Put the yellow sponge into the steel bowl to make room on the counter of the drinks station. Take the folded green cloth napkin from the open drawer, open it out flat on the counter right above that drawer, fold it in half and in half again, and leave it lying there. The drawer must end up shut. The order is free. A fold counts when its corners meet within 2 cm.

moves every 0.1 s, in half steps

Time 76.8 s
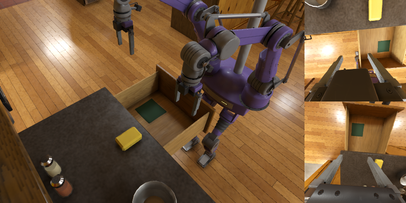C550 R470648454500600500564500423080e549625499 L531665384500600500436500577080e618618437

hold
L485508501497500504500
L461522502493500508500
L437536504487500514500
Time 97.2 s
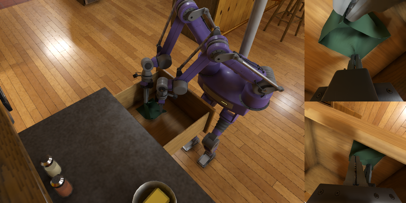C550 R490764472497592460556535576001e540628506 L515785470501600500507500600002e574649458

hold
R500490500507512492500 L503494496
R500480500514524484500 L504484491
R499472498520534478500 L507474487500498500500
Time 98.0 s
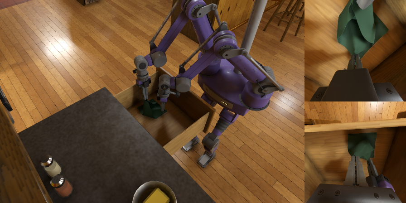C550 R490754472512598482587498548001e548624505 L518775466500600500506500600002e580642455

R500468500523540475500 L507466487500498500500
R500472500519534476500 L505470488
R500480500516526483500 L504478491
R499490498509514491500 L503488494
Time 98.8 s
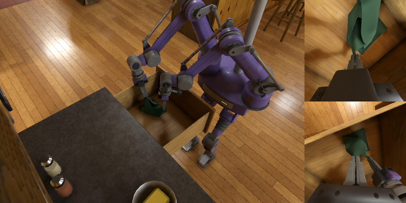C550 R490748472524597491594479526001e547625503 L519769464500600500505500600002e584636453

hold
hold
R504484498502510504500 L508480485500490500500
R507468496506524508500 L518456466500480500500
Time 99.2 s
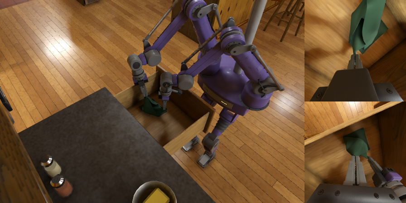C550 R490746472522597491596480520001e549624504 L520766461500600500500500600002e586635453

R512452496508534511500 L529436451500474500500
R513442495509540513500 L533424442500470500500
R511438494510542515500 L535420437500466500500
R510438493512542514500 L534420435500466500500
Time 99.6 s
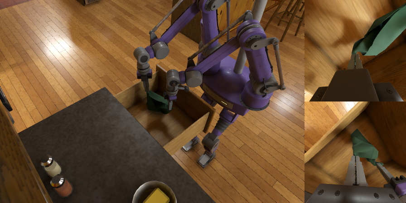C550 R493734471510599494599490490001e562617508 L527750449500600501477499597002e600625448

R510436488512544514500 L529418435500466500500
R510434481510544515500 L525416435498466501500
R509436477507546510500 L519414436498464501500
R505438475502548504500 L512412437500462500500
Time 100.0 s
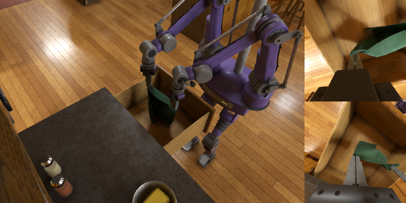C550 R495719467500600500590500457001e574613513 L532731435499600500452499588002e616617445

R503438471500550500500 L503412437499462498500
R503440467500548500500 L499412437499462498500
R501440463500548500500 L497410438500462500500
R498442461500550500500 L494412437498462501500
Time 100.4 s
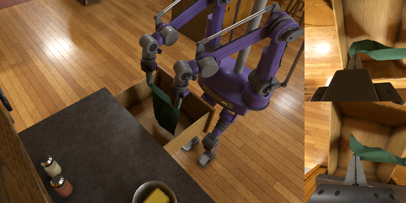C550 R495706459500600500569500427001e577613515 L531711421500600501429500570002e625614445

R489448458500552500500 L485418433498460501500
R479456450500552500500 L474428428500460500500
R461470439500538500500 L455452422500472500500
R444484428500520500500 L438476420500486500500
